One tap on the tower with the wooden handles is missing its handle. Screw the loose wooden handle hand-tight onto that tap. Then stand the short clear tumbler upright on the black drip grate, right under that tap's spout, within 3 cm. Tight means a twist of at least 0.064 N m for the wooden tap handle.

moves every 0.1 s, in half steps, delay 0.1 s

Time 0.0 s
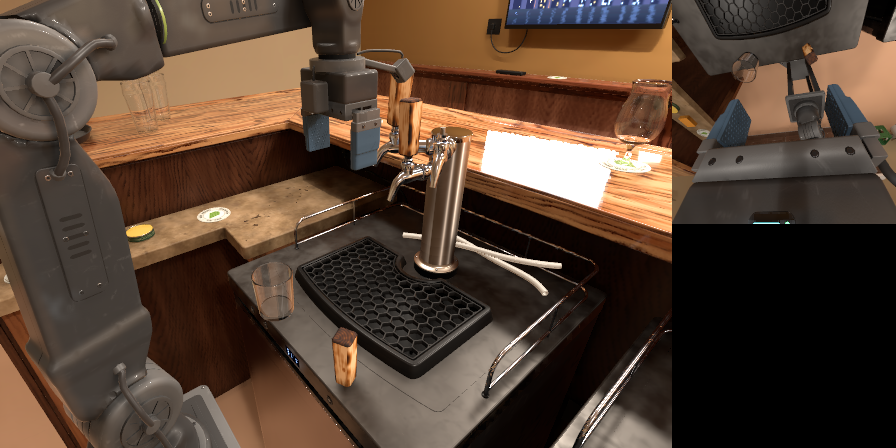C529 R498543378500600500561500421094

hold
R499508496502498500500
R498518488502496498500
R498538474505490495500
R495558458509484492500
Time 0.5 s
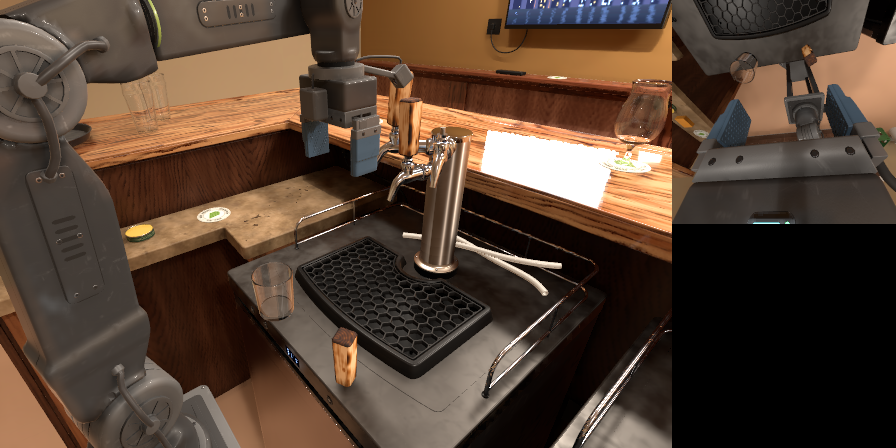C529 R498546377501600501563500422094

R494574448511482492500
R493582442511480490500
R492584440511478490500
R492584440513478490500
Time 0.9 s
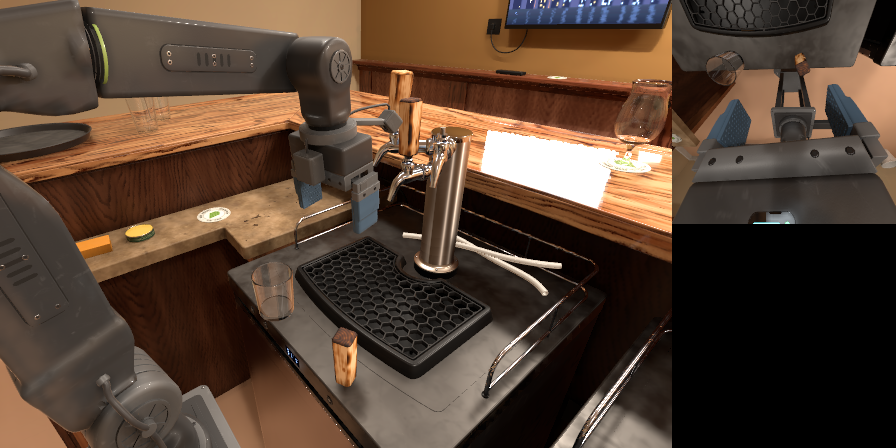C529 R496563365507599510574502432094

R492584440513478490500
R492586440511478490500
R493586446511480490500
R494586452513482490500
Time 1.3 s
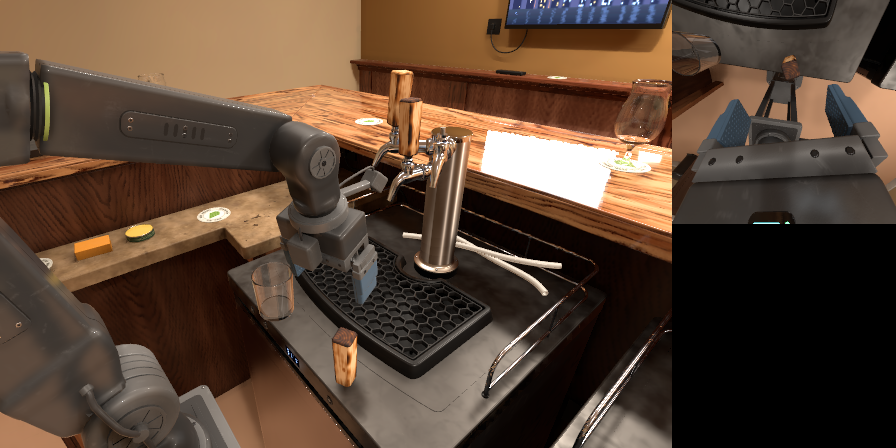C529 R495581353511597520584502445094

R497584466513486490500
R499580482513492490500
R501564494511496492500
R502542500507498495500
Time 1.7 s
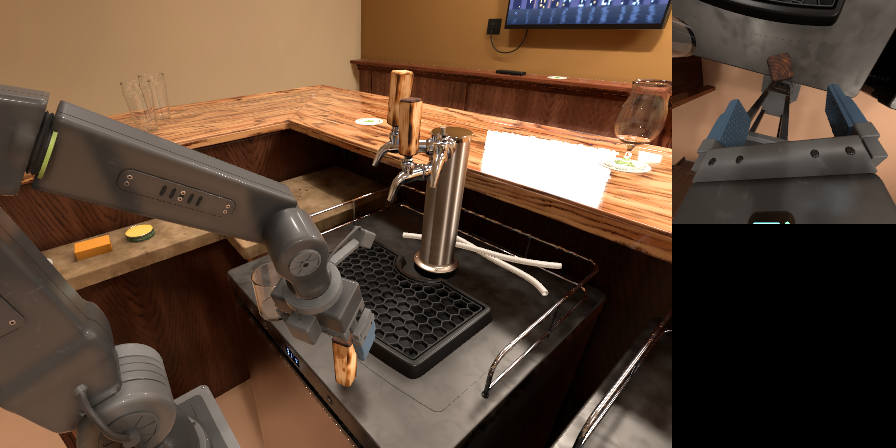C529 R494599347516594531588500453094

R502522502
R502510502
hold
hold
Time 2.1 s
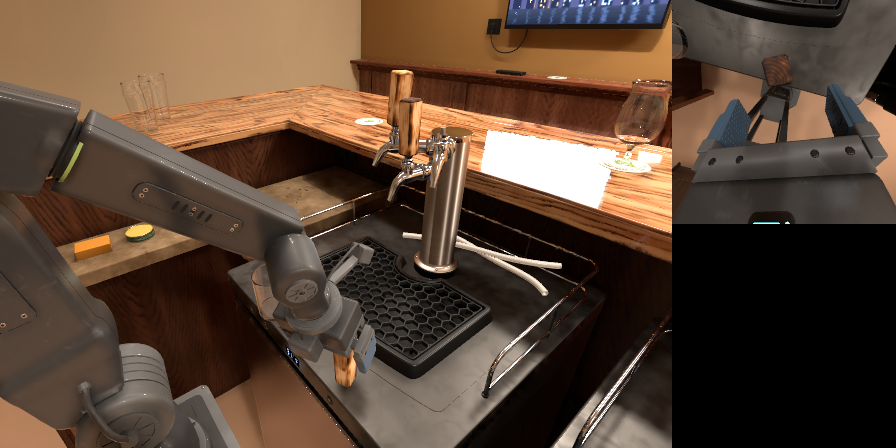C529 R495603347518593533588500453094

R500500502502500500495
R501504506506500499500
R504510512510498496500
R507518519517498491500
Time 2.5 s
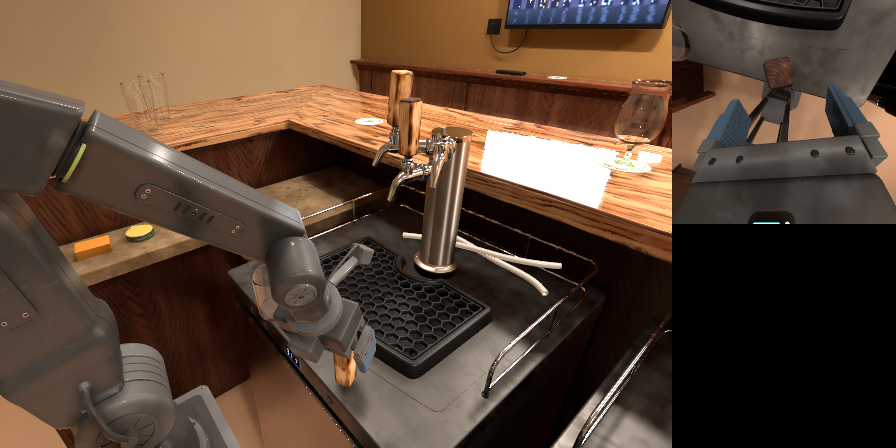C529 R495604348518592536589501454094

R510526527522496488500
R513530530524496488500
R515530530524496488500
R515528530522498488495
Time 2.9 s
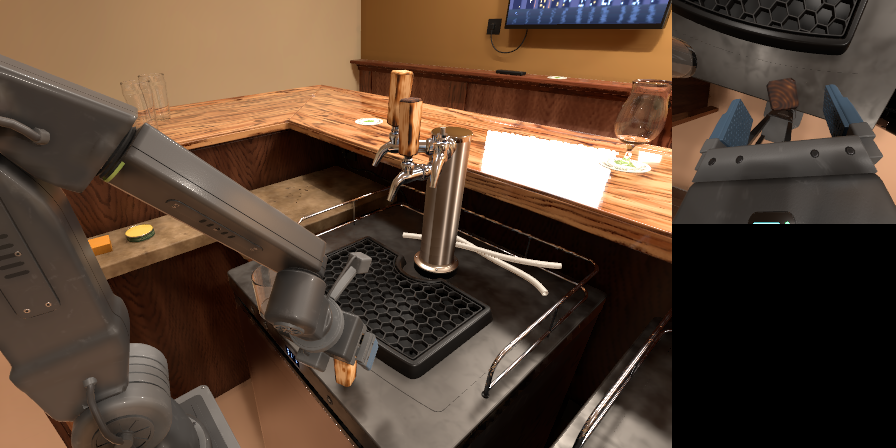C529 R497610354524583550590501456089

R515526528521500491500
R509520521515500493495
R506512513509498494500
R503504508506498497495
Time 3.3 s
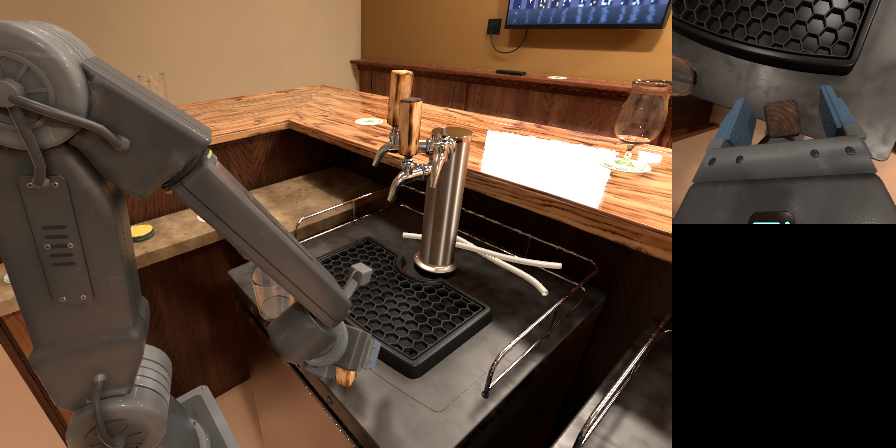C529 R500615359529574560590500456079

hold
R500500500502500500495
hold
R500500500500500500495
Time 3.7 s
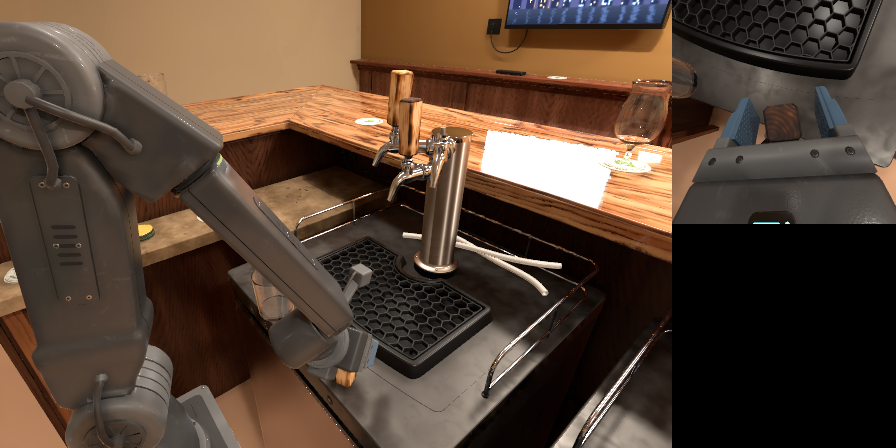C529 R500615359530573562590500456069

hold
R500500500500500500495
hold
R498500500500500500495
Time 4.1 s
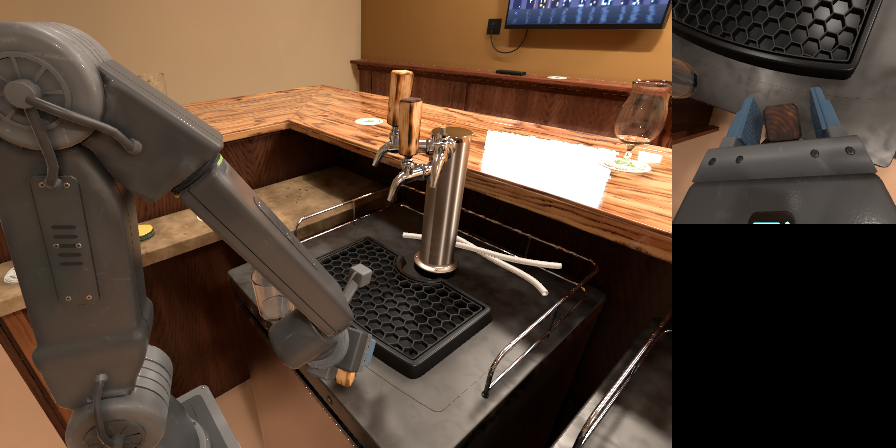C529 R500615359530573562590500456059

hold
R500500500500500500495
hold
R500500500500500500495
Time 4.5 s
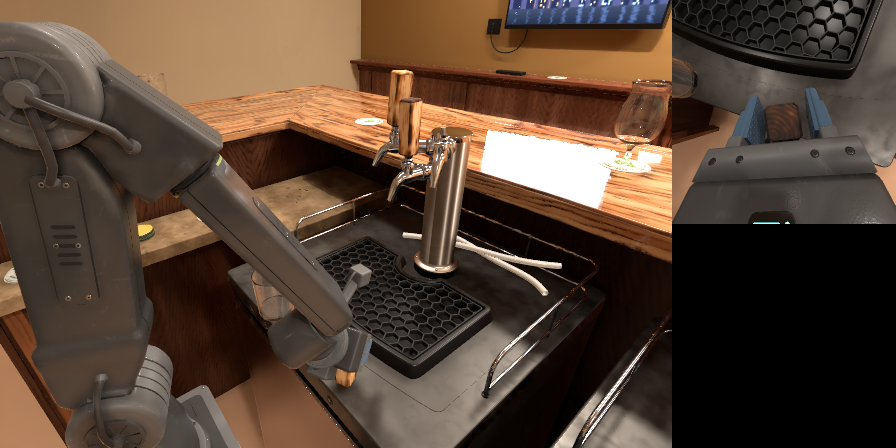C529 R500615359530573562590500456049

hold
R500500500500500500495
hold
R500500500500500500495
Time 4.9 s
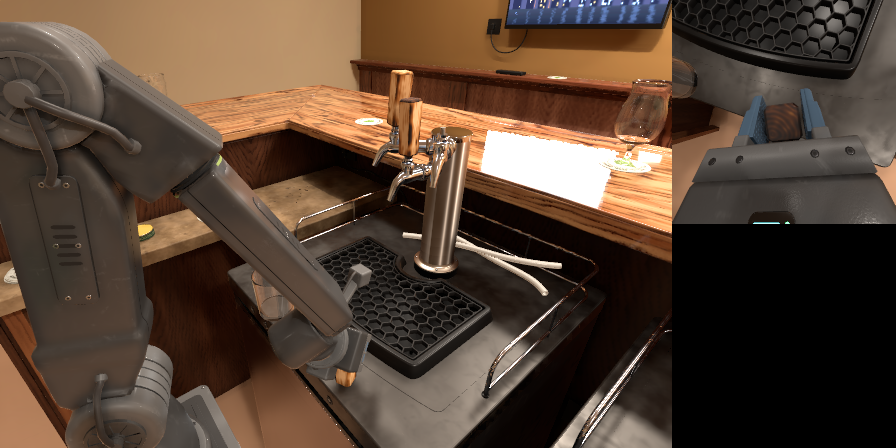C529 R500615359530573562590500456039

hold
R500500500500500500495
hold
hold
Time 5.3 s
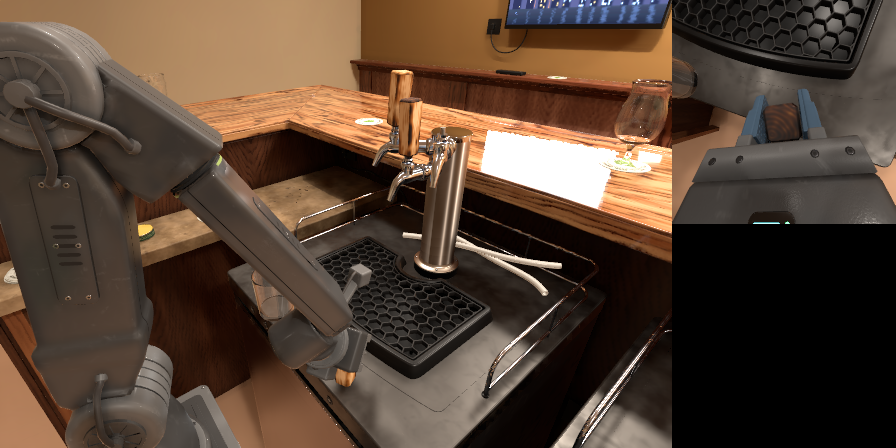C529 R500615359530573562590500456033

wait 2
R502488502
R503472506
R506446509
R510426513
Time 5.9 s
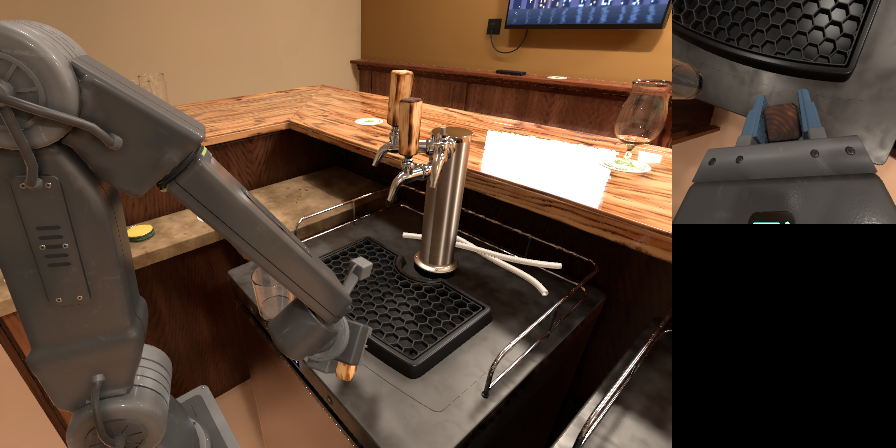C529 R501609360530573562590500456033

R519412519498498498500
R527406528499494496500
R536404533499492496500
R540404534499492496500
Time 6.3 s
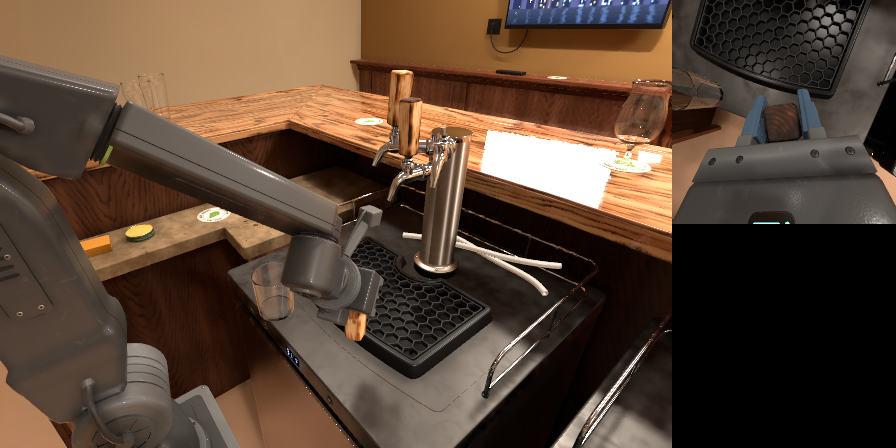C529 R505592365529573562591498459033

R542402536497490496500
R545402537497490496500
R545404537499490496500
R545404537499490496500
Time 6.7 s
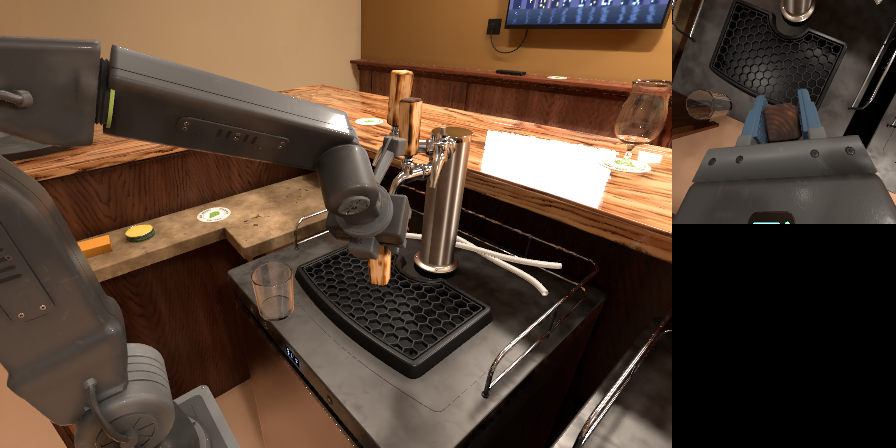C529 R514571372526574562594495466033

R545404537499490496500
R545404537499490496500
R542404536499490494500
R542404536499490494500
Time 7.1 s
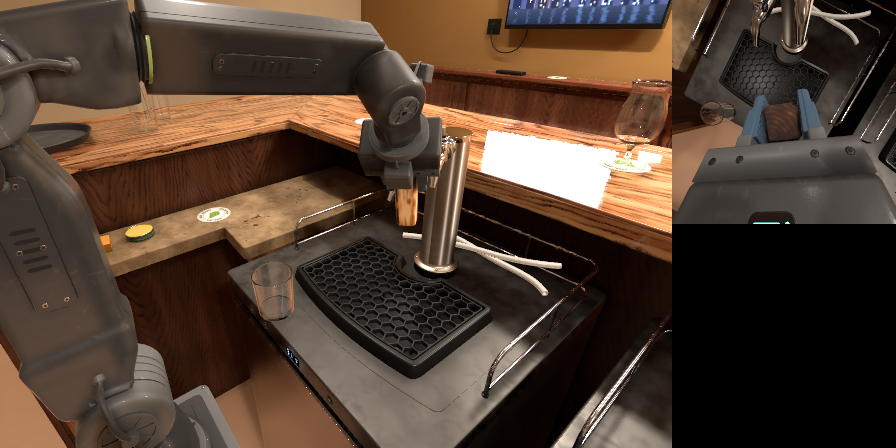C529 R524550380524574563596492473033

R543406540499490496500
R543410542499490496500
R541426552499492496500
R539446563
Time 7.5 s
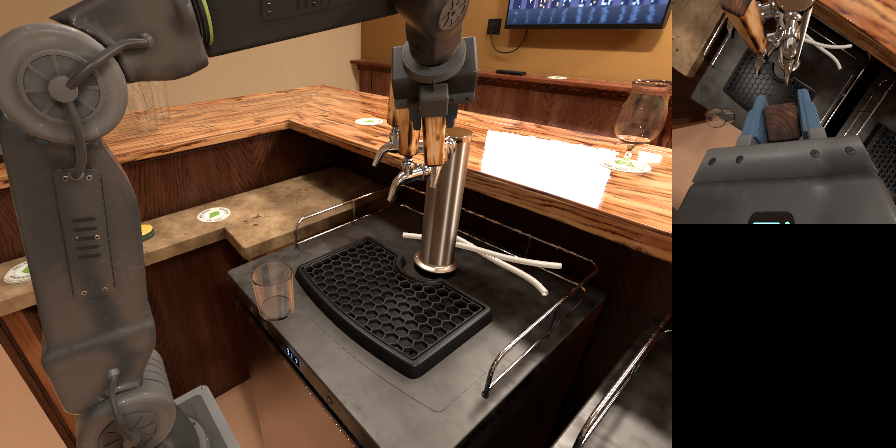C529 R533531388521574564597489481033

R533470576502498498500
R526486583
R516496576
R508498560
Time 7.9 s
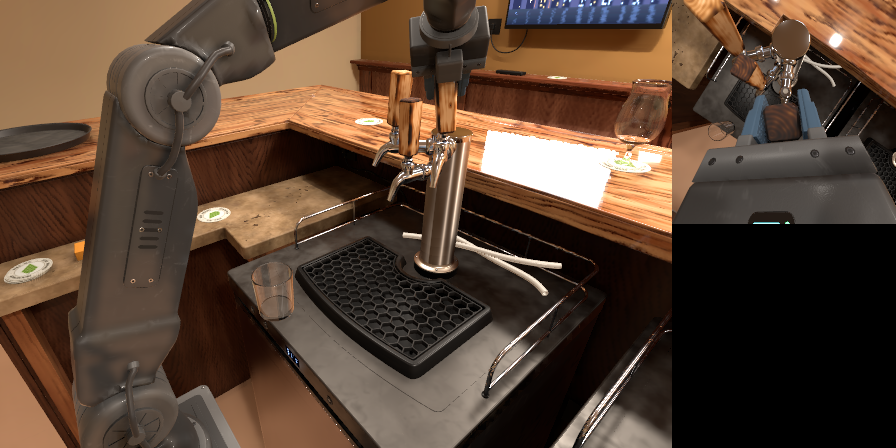C529 R540525404521574564598488482033

R502498540
R500500524
hold
hold
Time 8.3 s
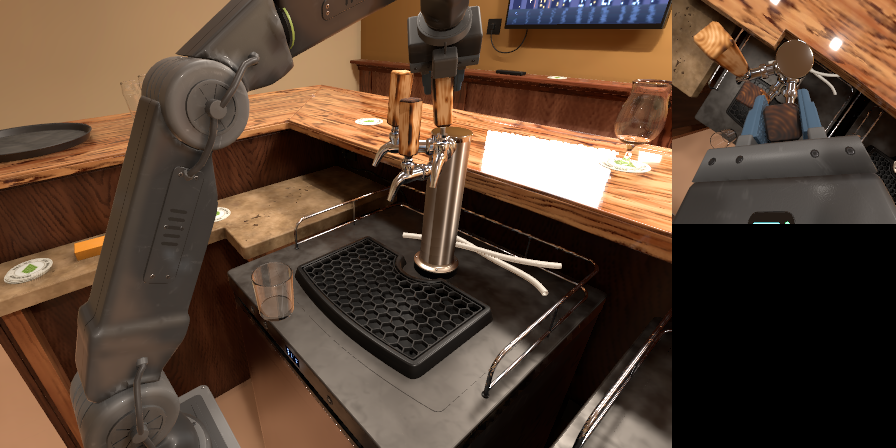C529 R540525412521574564598488482033

R500500500
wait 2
R500502500
R500504500
R500508500
R500510500
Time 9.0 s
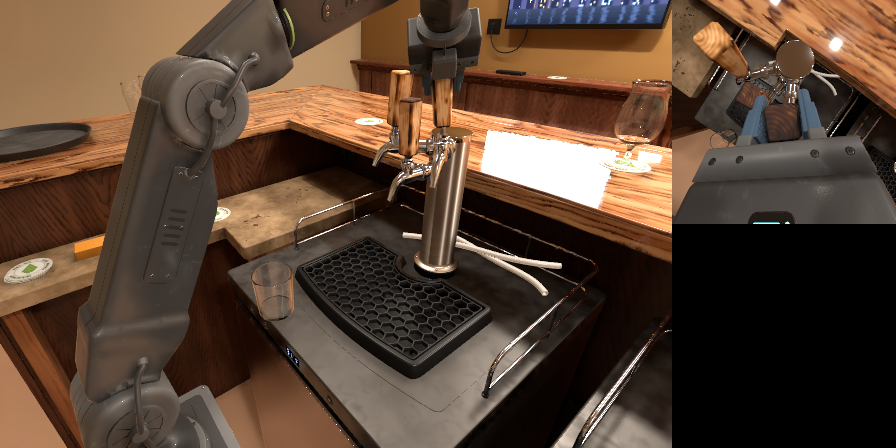C529 R540525412521574564598488482033

R500510500
R500508500
R500506500
R500504500500502500500
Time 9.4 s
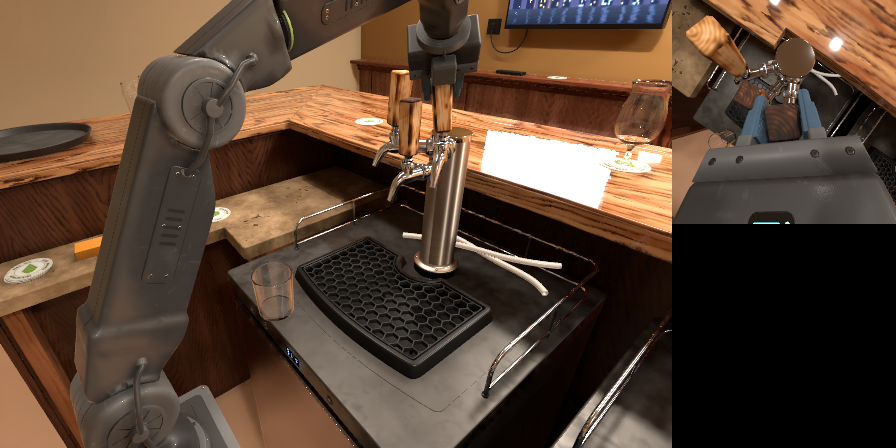C529 R540528412521574564598488482034

R502502502500512500500
R502502502500524500500
R505502503500534500500
R507502503500540500500
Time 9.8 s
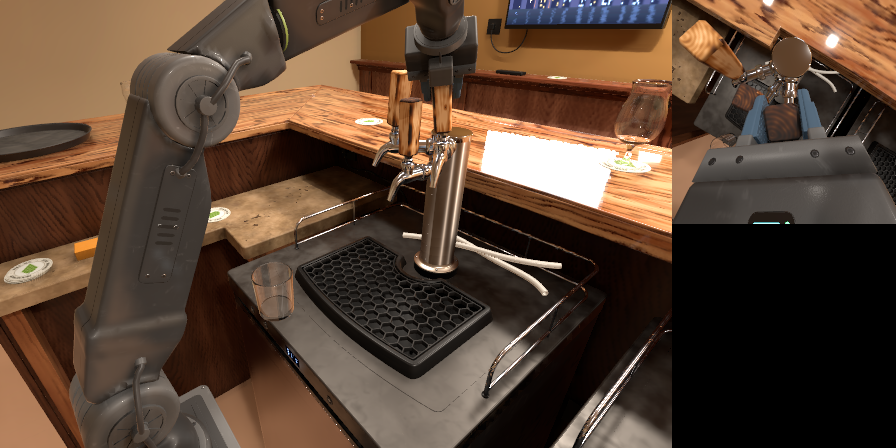C529 R541528412527573562596488473033

R509502503500550500500
R510502500500560500500
R510502500500568500500
R510502498500574500500
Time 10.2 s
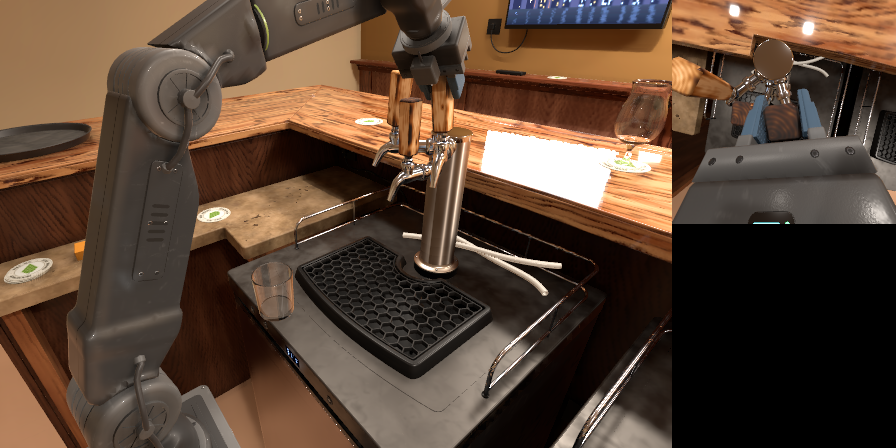C529 R543528412547574549580488441033

R510502496500576500500
R509502494500576500500
R507500495500572498500
R505498495500566498500
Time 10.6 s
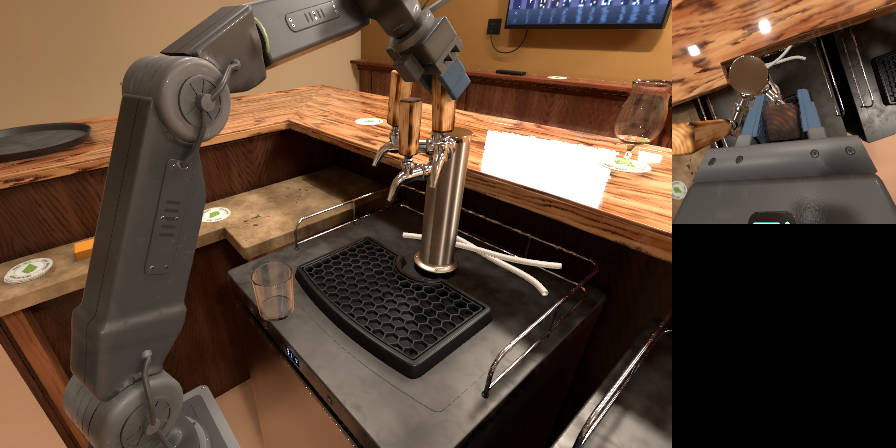C529 R545528411565574517538488408033

R503498495500556498500
R501496496502546498500
R501494496502538498500
R500494498500530498500
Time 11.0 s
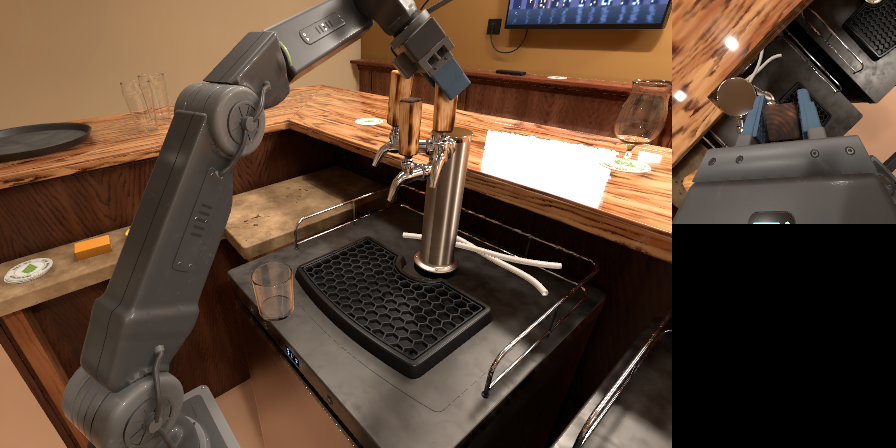C529 R546528410566574489497488401033

R500494498500518498500
R498494500
hold
hold
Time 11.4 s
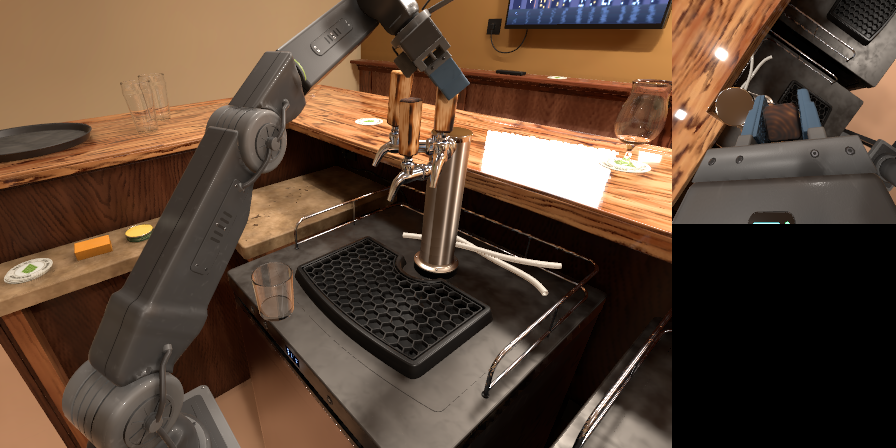C529 R546528409563575479483487402033

R500500500500500500500
hold
hold
hold
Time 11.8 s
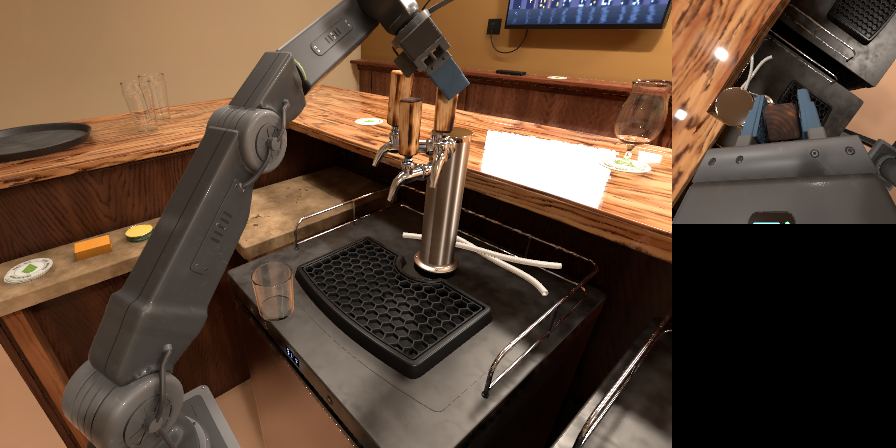C529 R546528409563575479483487402033

R500500500500500500518
hold
hold
hold
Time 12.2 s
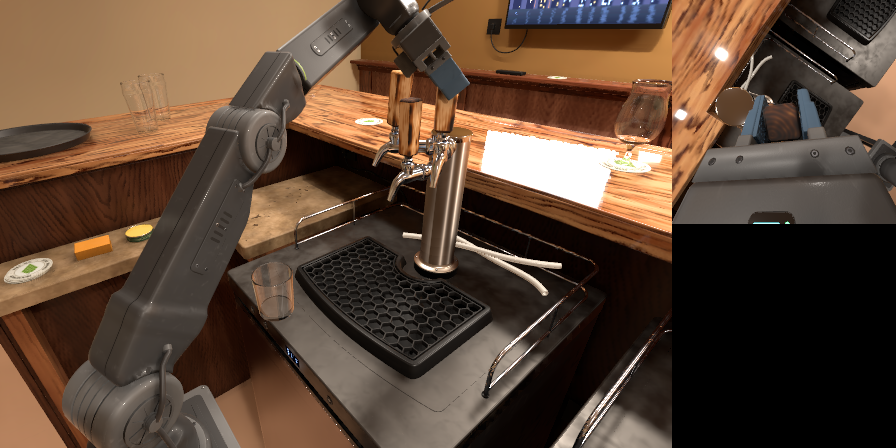C529 R546528409563575479483487402034

hold
hold
R500498502500496498500
R501492504501488494500
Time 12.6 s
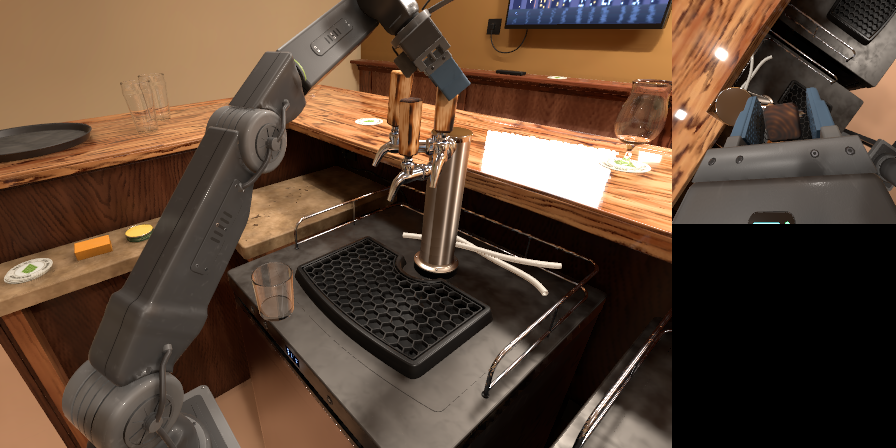C529 R546528409563575479483487402051

R501490506501472494500
R499492506502452498500
R499496508504432501500
R498496512507412503500
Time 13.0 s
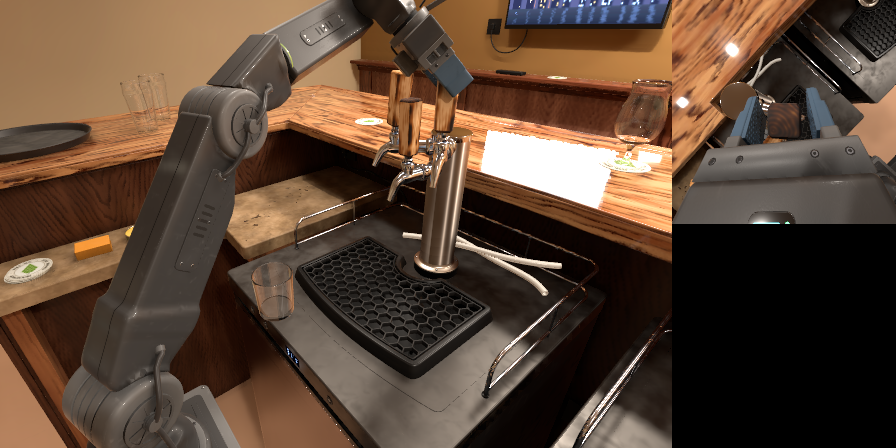C529 R546526411569573498509488401051

R496498513507402503500
R492498511509404505500
R492500511509408507500
R491500509507414507500
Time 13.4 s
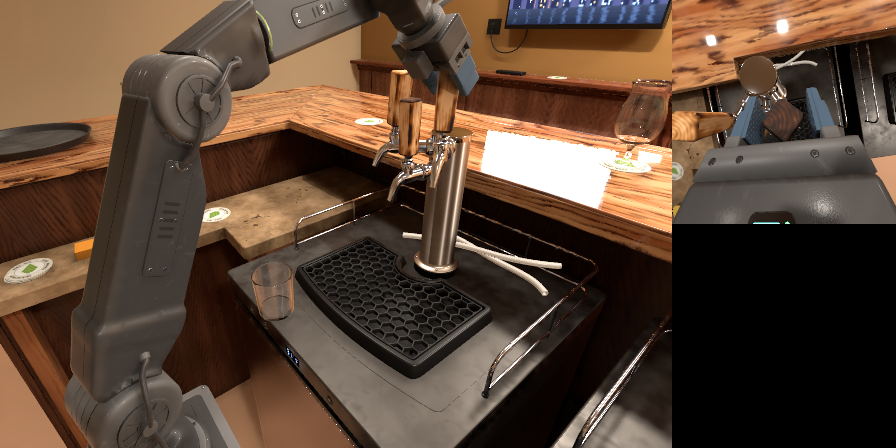C529 R546526413555574540564494424051

R489502508505422507480
R489502506503438506500
R492502503503454504500
R496502501501472504500
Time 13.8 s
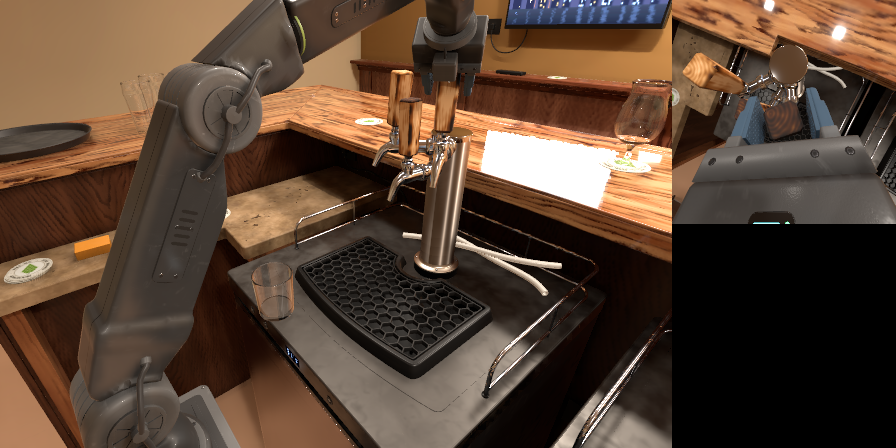C529 R544526414521573565595500469046

R498502500500488502500
hold
R500502500500502500500
R502502500500512500500
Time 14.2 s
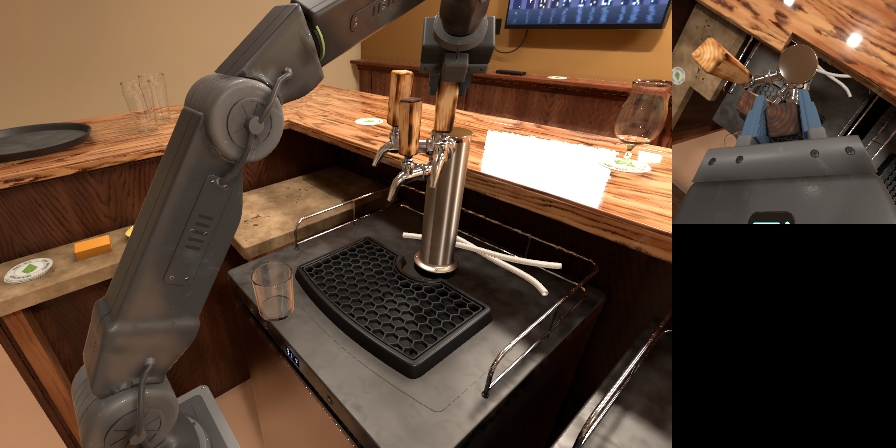C529 R543526414512573568598501482034

R504502499498520500500
R506502499500534500500
R510502496500548500500
R511502494500564500500
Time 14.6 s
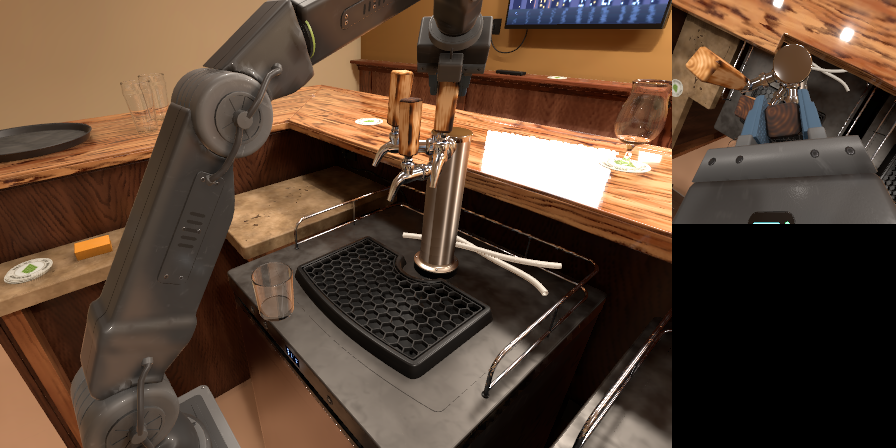C529 R544526414521573565595501467034

R513502492500574500500
R512502488500580502500
R510502486500584502500
R508502485500584500500
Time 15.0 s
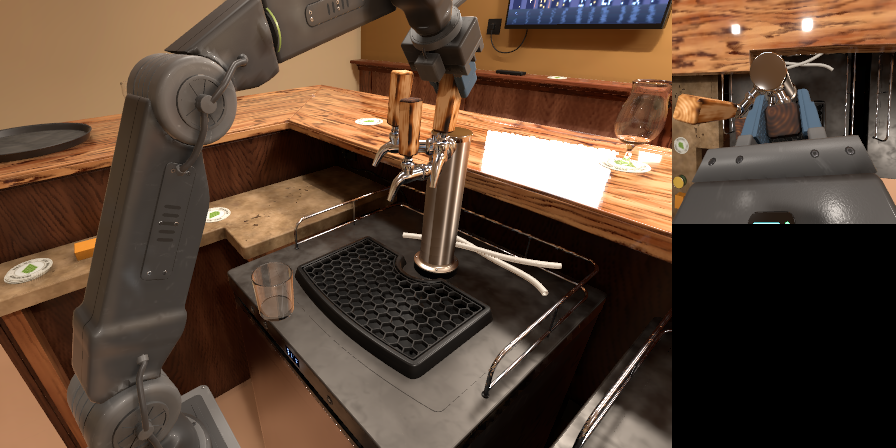C529 R547527412550573546566502425034

R506502485500582500500
R504502485500576500500
R500502486500568500500
R498502490500552500500
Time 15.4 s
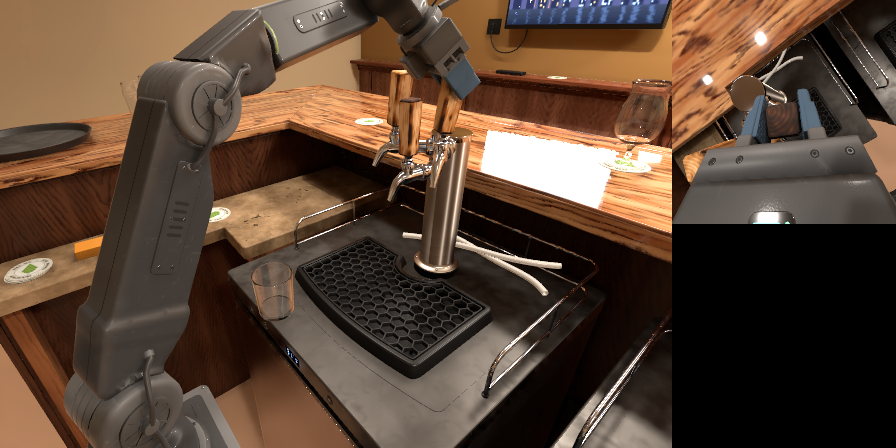C529 R548527409567573510514501401034

R499502494500538498518
R497502496500524498500
R498502498500512500500
hold
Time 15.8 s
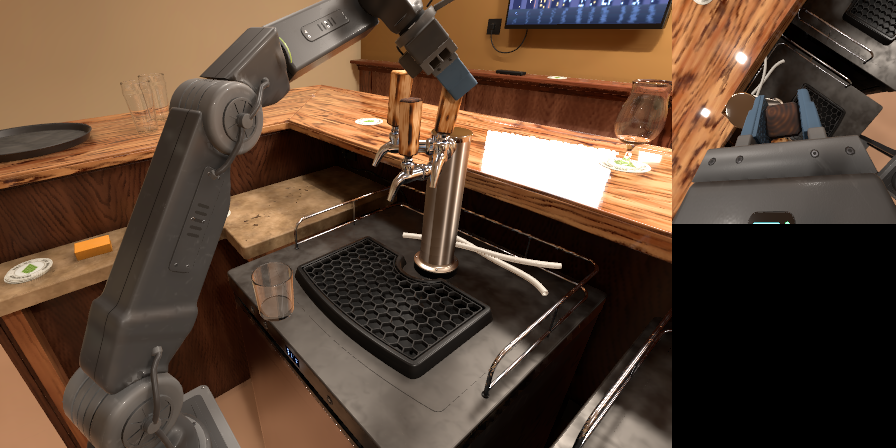C529 R548527407568573490484501401034

hold
hold
hold
hold
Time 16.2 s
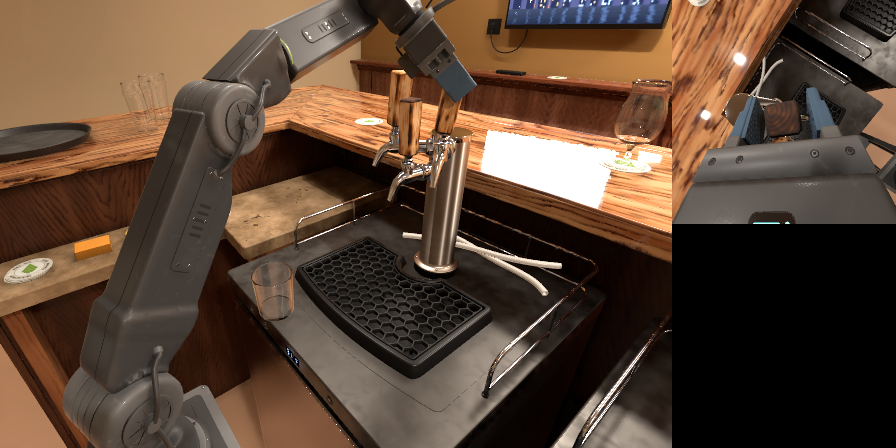C529 R548527407567573489482501402052

hold
R500498502502492500500
R501498504504478499500
R501496506506458499500
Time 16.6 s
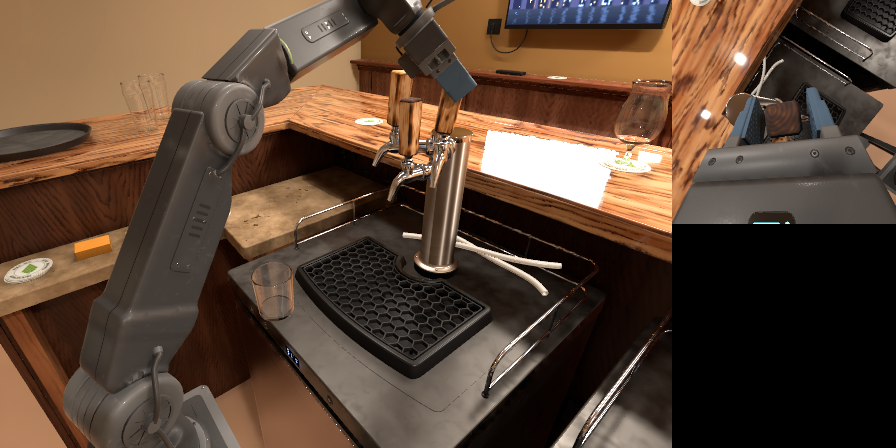C529 R548527407567573491484502401052

R500498510506438501500
R498498511508422501500
R496498511509414503500
R491496509507412503500
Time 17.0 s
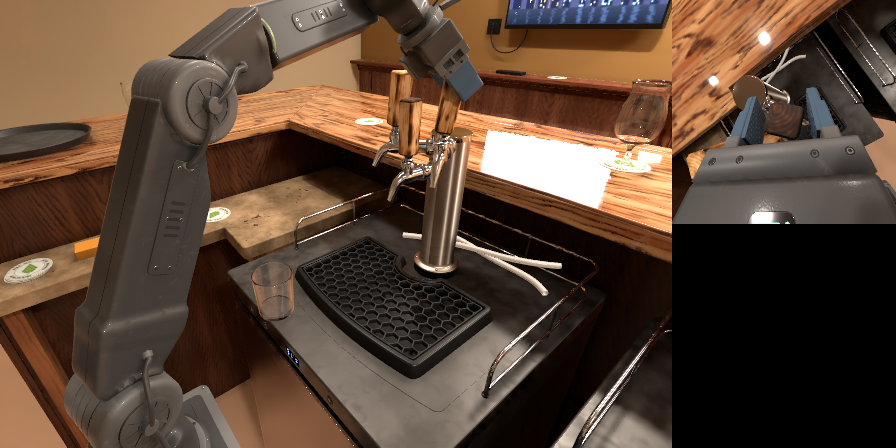C529 R548527409564573523527507404052

R491498509505410503500
R489500508503410504500
R489504508503416504500
R489504506502426502480
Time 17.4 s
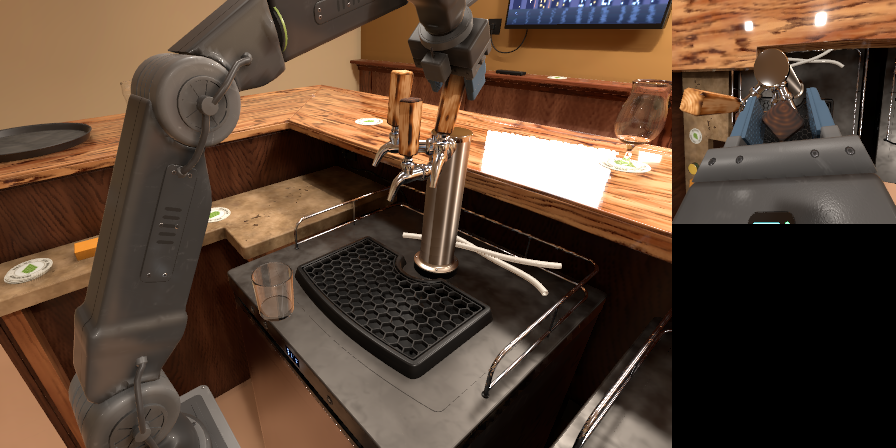C529 R546526411534573559579511440052

R492504503500444500500
R494502501500462500500
R496502501500478500500
hold
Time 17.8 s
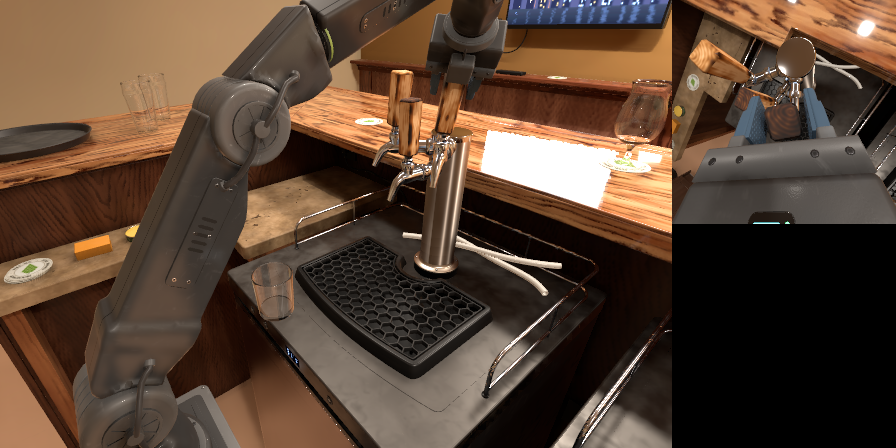C529 R544527411506572569597512478041

R500500500500500500500
R500500500500506500500
R502500500500514500500
R502500498500524500500
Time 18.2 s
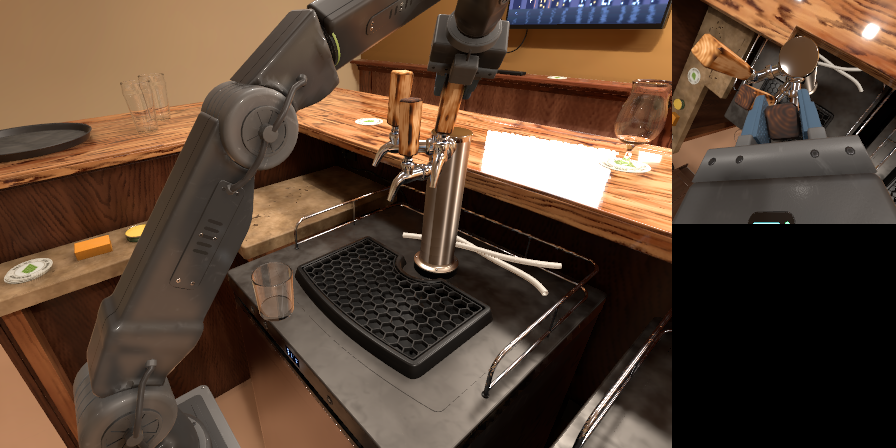C529 R544527411505572569597512480034

R503500495500540500500
R503500495500554500500
R505500491500568502500
R504500489500576502500
